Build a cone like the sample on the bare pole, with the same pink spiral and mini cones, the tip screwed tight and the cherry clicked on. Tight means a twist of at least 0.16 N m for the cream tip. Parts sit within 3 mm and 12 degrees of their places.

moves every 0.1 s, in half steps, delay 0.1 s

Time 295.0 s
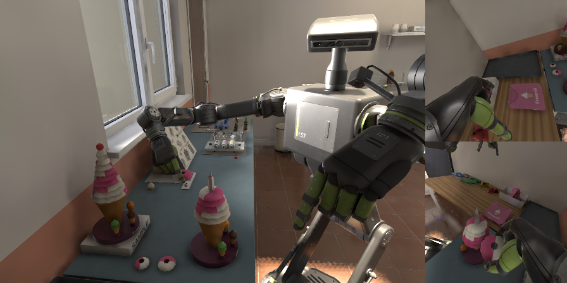C520 R473594432543590507515501401041t516508624i515583625m506545562r490543556l478542550e491565510 L542557327493598516592500540072t515512623i515394624m507457574r490460566l478460559e626559328

R542446432498490501500e498472434
R542456445498494501500e501478450
R538466458e501484463
R528476474499498498500
R520488489
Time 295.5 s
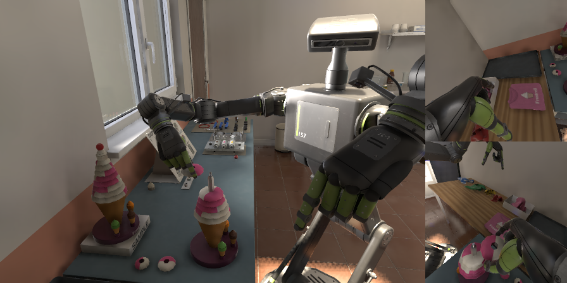C520 R483581414541590510521501402041t516508624i515583625m506545562r490543556l478542550e491558495 L542557327493598516592500540072t515512623i515394624m507457574r490460566l478460559e626558328

R510492497
hold
R501496502
R503498503
R503498503
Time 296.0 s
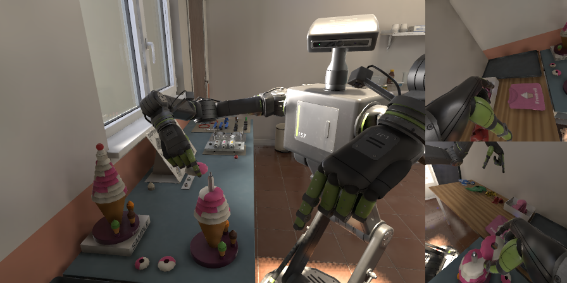C520 R486579412542590510522501402041t516508624i515583625m506545562r490543556l478542550e491558493 L542557327493598516592500540072t515512623i515394624m507457574r490460566l478460559e626559328

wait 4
R499498506
R501498507
hold
hold
hold
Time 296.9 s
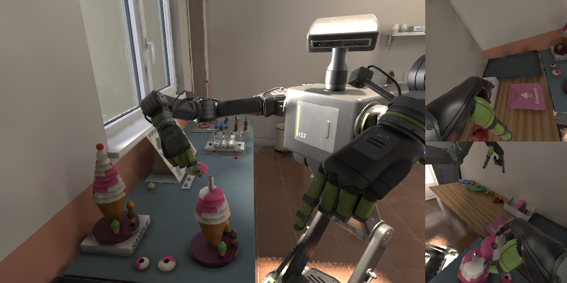C520 R486579412542590510522501402041t516508624i515583625m506545562r490543556l478542550e491558494 L542557327493598516592500540072t515512623i515394624m507457574r490460566l478460559e626559328

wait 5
R506500508
R513500513
R524502519
R533504527t500516499
R534506529
R532508526
